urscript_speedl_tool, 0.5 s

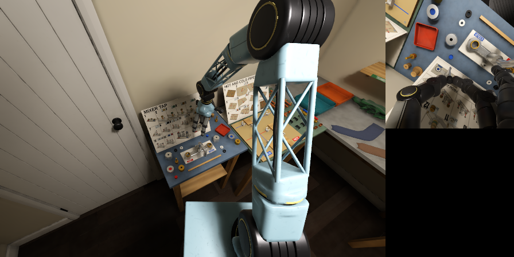R 83 731 669, 5 99 10, -51 11 -85, 8, tips 0 -17 175, 30 95 176, 0 14 178, -30 95 177. Base. Camera 906, 0 77 64, 100 0 0

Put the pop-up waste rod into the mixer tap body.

speedl(in_tool([0.005, 0.208, 0.035, -0.11, 0.03, 0.51]), a=5)
rq_move(255)
set_thumb([0.000, 0.000, 0.000])
set_index([0.000, 0.000, 0.000])
set_middle([0.000, 0.000, 0.000])
set_ring([0.000, 0.000, 0.000])
set_base([0.000, 0.000, 0.000])
